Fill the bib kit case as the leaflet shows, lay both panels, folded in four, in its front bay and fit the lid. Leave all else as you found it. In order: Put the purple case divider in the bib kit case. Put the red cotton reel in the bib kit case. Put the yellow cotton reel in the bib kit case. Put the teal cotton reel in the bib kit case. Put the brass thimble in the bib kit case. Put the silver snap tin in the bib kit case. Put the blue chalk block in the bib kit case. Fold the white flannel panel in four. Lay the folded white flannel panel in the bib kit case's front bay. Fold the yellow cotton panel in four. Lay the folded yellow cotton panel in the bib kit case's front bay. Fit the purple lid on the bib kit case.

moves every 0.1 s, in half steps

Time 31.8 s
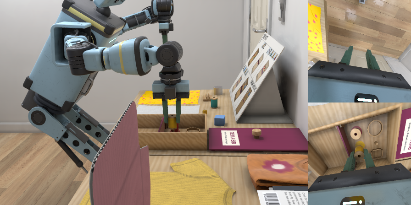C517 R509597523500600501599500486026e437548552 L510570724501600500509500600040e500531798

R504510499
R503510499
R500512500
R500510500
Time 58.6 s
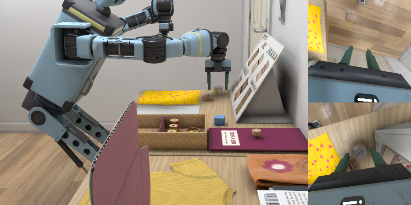C517 R565607646500600501599500486063e497553610 L510570724501600500509500600040e500531798

hold
hold
R500500500500500500460
R500500500500500500460
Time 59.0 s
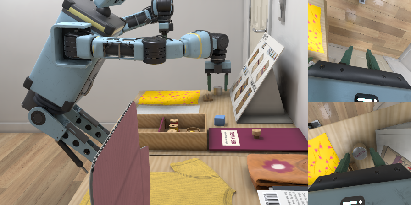C517 R565608646500600501599500486053e496554610 L510570724501600500509500600040e500531798

R500500500500500500460
R500500500500500500461
R500498500
R501486498
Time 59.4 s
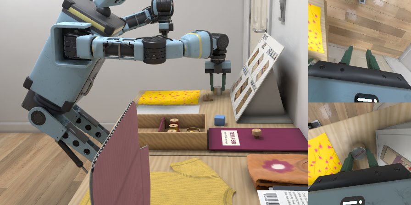C517 R565608646500600501599500486038e496554610 L510570724501600500509500600040e500531798

R501470498
R500452500
R499442504
R499440504
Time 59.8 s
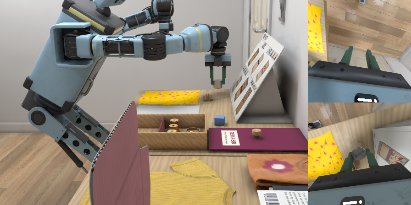C517 R565598645500600501599500486038e497549610 L510570724501600500509500600040e500531798

R497444503
R498456499
R499468497
hold
